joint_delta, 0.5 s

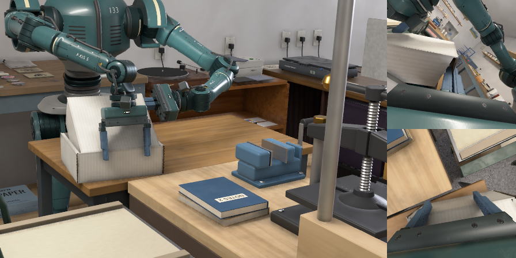R joints 93 5 -114 45 101 -65 -138, 652 -83 73, 22 -1 -98, -4 -100 0, 100. L joints 52 39 -69 89 -25 48 -63, 462 3 151, -6 -100 -2, -84 4 54, 2. Torso joints 419. Base. Camera 2058 -593 561, -86 43 -27, 44 90 4

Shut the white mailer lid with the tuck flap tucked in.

R500500500500501500501500 L504509489515521488562498
